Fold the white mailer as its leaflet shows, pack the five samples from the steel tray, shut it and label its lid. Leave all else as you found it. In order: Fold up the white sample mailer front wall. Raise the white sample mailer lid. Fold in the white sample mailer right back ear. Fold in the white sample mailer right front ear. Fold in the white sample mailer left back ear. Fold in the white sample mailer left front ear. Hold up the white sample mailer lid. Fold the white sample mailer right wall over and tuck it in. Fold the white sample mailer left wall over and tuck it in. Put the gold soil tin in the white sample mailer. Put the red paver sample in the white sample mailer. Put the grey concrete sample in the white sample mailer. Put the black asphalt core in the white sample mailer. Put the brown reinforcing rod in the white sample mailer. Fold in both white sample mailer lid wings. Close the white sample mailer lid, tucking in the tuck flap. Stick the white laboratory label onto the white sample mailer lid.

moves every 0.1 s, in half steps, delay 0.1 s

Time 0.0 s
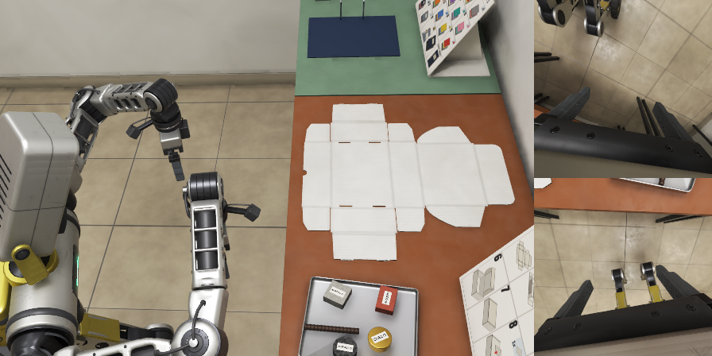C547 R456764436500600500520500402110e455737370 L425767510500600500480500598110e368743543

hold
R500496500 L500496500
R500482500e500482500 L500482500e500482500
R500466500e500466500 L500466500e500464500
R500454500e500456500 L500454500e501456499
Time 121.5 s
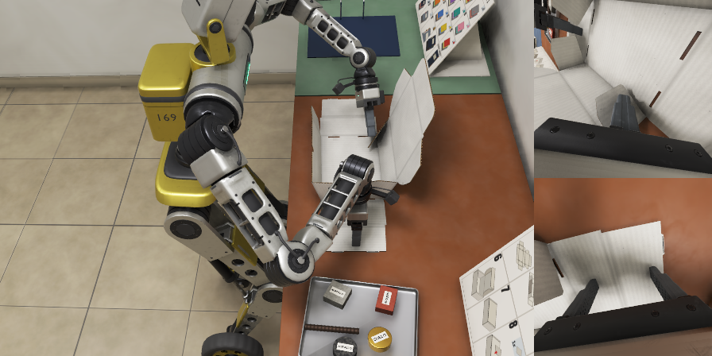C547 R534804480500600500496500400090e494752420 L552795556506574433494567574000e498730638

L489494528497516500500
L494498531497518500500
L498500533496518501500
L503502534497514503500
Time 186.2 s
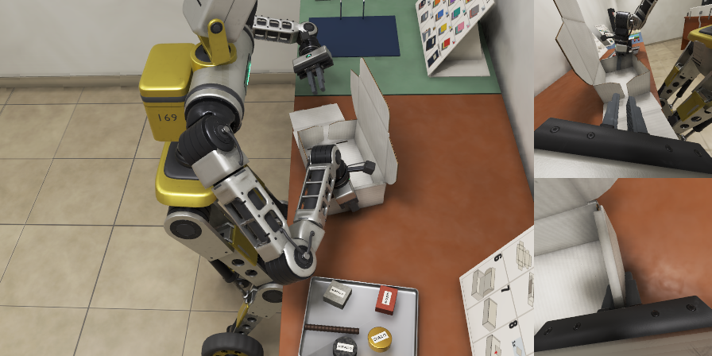C547 R536802495535593507518501402009e494754423 L519778587509526404412548505014e446745637

R500500483503512500500 L528498523513518473500
R501500484501512499500 L528500520513520473497
R501500484501512499500 L527500519514520472500
R501500484503510500500 L528502517514520472497
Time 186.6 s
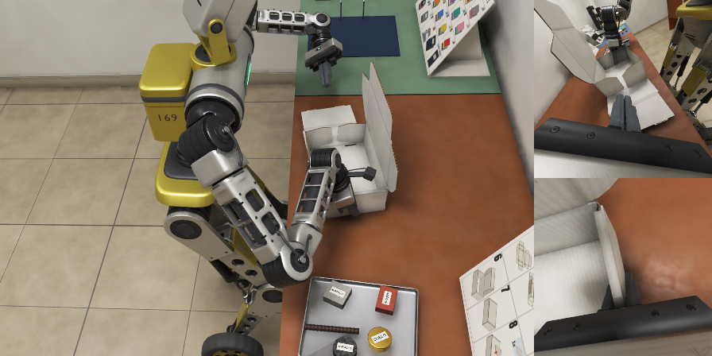C547 R536802491536593505508502400009e492754421 L526777592501534406426564522001e455745639

R500498486504510501500 L527504516513518473500
R499498487506510500500 L530508516513518473500
R500500489506510500500 L531510514513520473500
R501500487506508500500 L532512513513518473500
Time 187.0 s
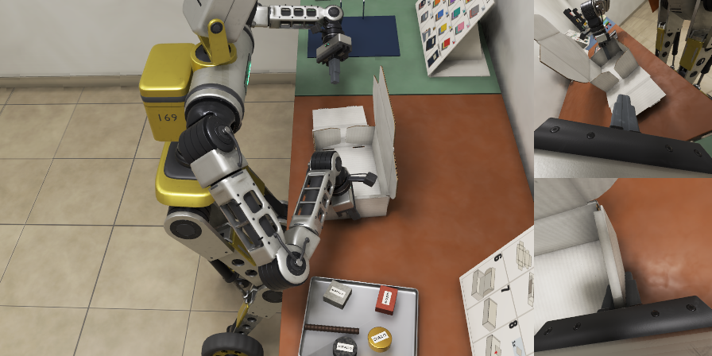C547 R536801488536593505501505400009e490754418 L532778595496543410445574538000e464745640

R501500490506508500500 L531514514513518473500
R500500492506506500500 L530516513513516476500
R501502493506504500500 L530518510513516476500
R500502494506504500500 L525520509511516477500
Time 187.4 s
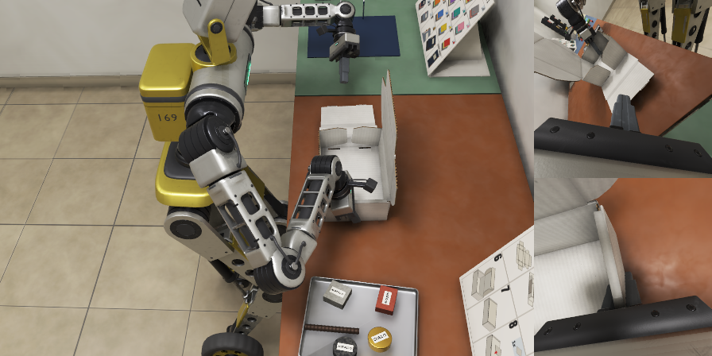C547 R536802486536593506495508400009e488753416 L539781598493552415466579551000e472746638

R500502497506502500500 L521520507510514479500
R499502499507500499500 L517520503510514479500
L513520501510512482500
R500504500504500499500 L508522500509512483500
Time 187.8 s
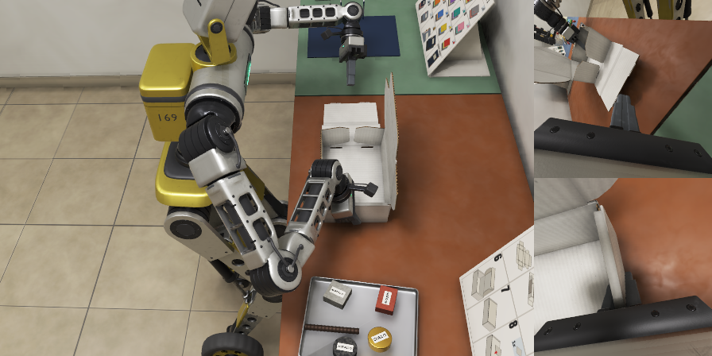C547 R536802486536593510494513401009e486752415 L543786599493560420485579560000e475748637

R500504500504500499500 L507522499507510484500
L507524499506508489500
R500504500503500497500 L506526497504508490500
L506528497504506490500
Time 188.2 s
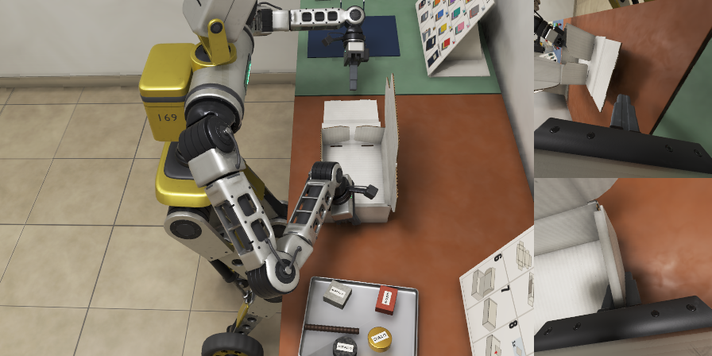C547 R536802485536592512494515401009e485752414 L545792599494565424499576565000e477749636

L504530496504504493500
R500504500501500499500 L503532494503504494500
L503530492503502494500
L501518496
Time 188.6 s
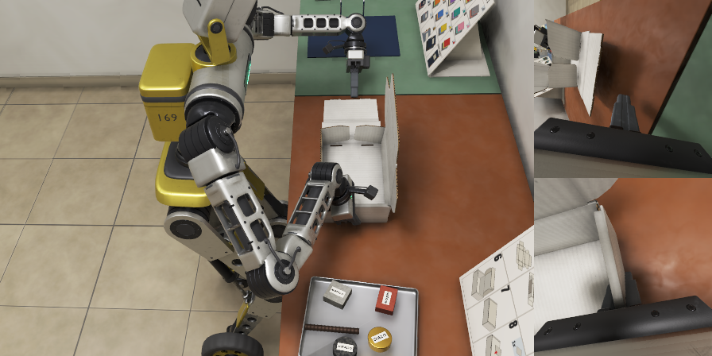C547 R536802485536593512494516401009e485752414 L545797598494566425504575566000e477752634

L499506499
hold
hold
R503504500 L499500484
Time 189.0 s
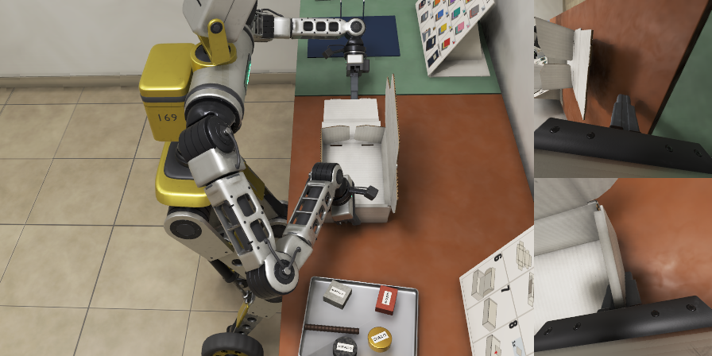C547 R536802485536593512494516401009e485752414 L545799597495567426505574567000e477752634

R504504501 L496500467
L496498459499502501500
L499498459
L499496462500500500500
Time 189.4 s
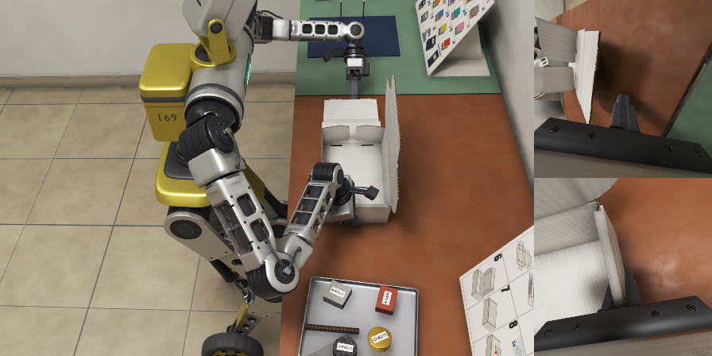C547 R536802486535593513494516401009e486752414 L545799591494567426505575566000e476754632

L497496463
R503502500501502496500 L499496470
L499496479
R504502501497500497500 L499496487
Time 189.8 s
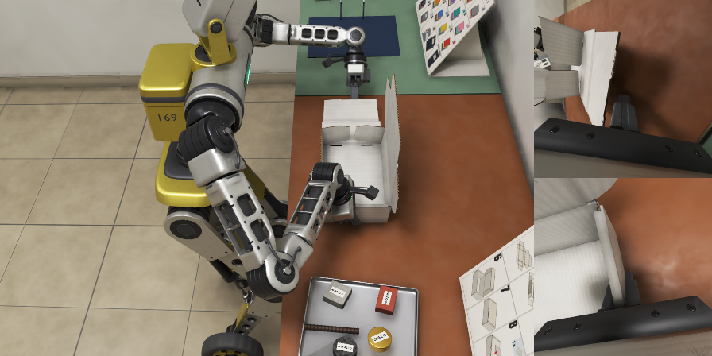C547 R536802485535593513493516401009e485752414 L544798583495567426505574567000e476755631

R504502501494500497500 L499496496
R503502500492502497500 L500494500
R501502501490502496500e504514516 L501492501
R501504501489500497500 L501494501
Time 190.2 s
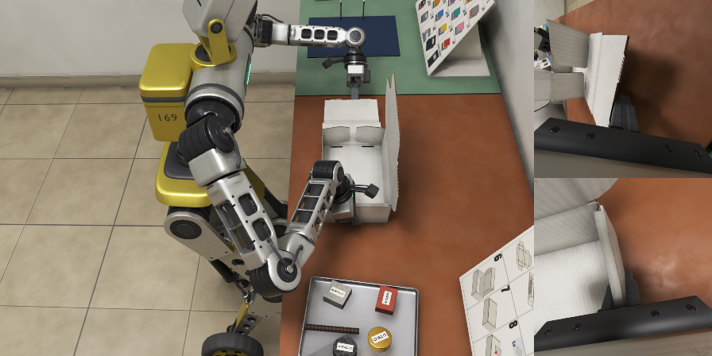C547 R537802486535593508493511401009e487753416 L544797582495567426505574567000e476755632

R501504501490500499500 L500494503
R501506501490500499500 L500492503
R501506501492500497500 L500492503
R501508501492500497500 L500494503
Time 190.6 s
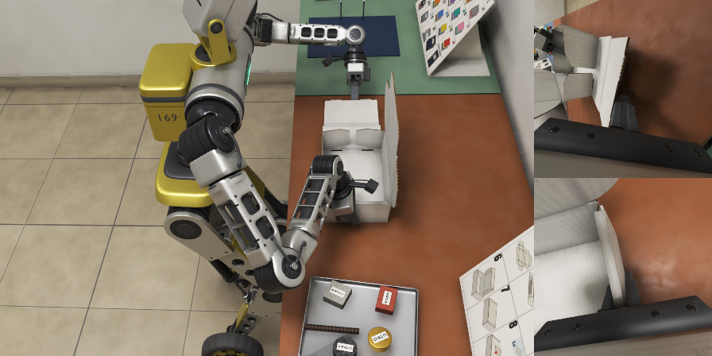C547 R537802486535594501494504400009e490754419 L544795583495567426505574567000e476754632

L501496501
R503510500497502497500 L501498501
hold
hold
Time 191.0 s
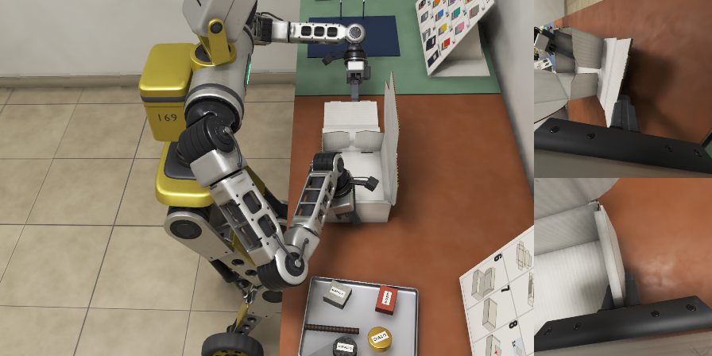C547 R537802486534594499494501400009e490755420 L544795583495567426505574567000e476754632

L500490494
L499480487
R503508500497502494500 L499476484
L499476484
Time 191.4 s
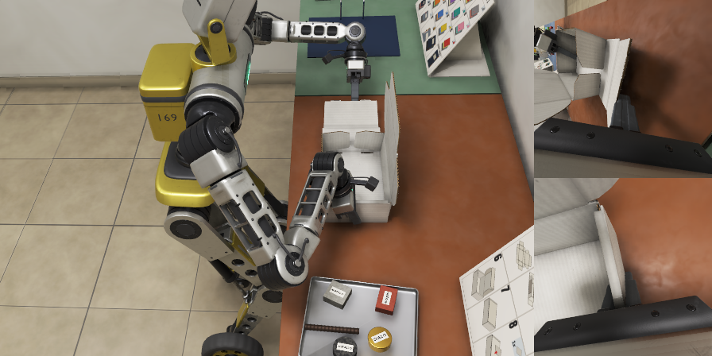C547 R537802486534594499494501400009e491755420 L544792582495567426505574567000e476753633

L500476486500500500500
R503510500499502496500 L500478486
L499480482
L499482479
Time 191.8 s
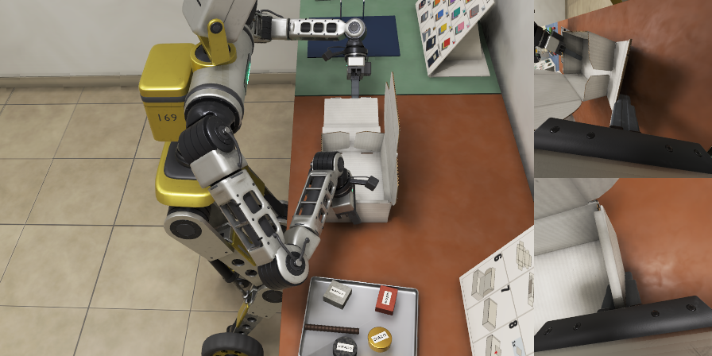C547 R537802486534594498494500400009e491755420 L544787579495567426505574567000e476752633

L500484477
R503510500497502494500 L500484477500500500514
L500486477503500500509
L499486476503500500518
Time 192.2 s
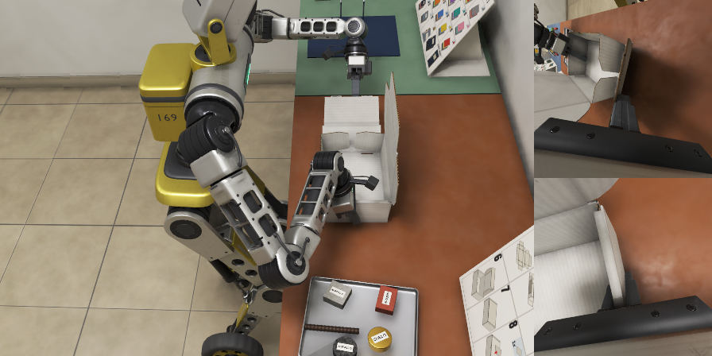C547 R537802486534594497494499400009e491755421 L544783574495567426505574567014e477752633

R503510500499500496500 L499486476503500500500
L499488479503500500500
R501510499 L500492489503500500500
L501498496
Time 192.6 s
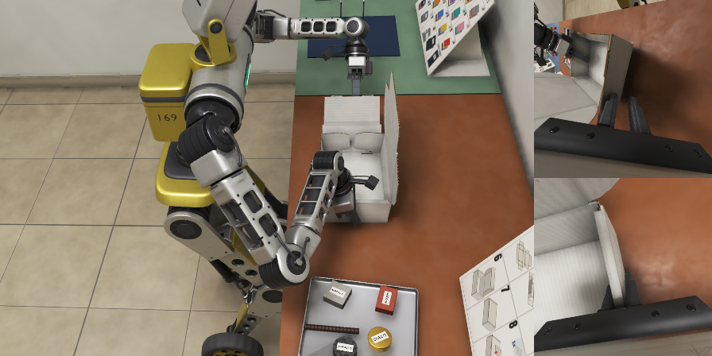C547 R537802486534594497494499400009e491755421 L543780570495569428505572569020e479752633

hold
hold
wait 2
L499498490503498500508
L499494482506498500516
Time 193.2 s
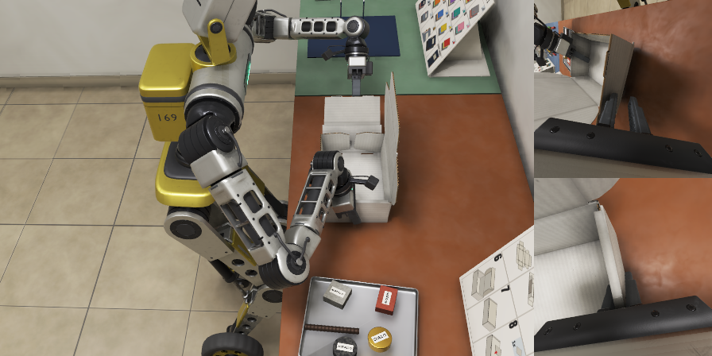C547 R537802486534594497494499400009e491755421 L543780569495570428505572569020e479752633

L499492476507500499500
L499492479507500499507
L499494479507500499500
L499494479508500500506
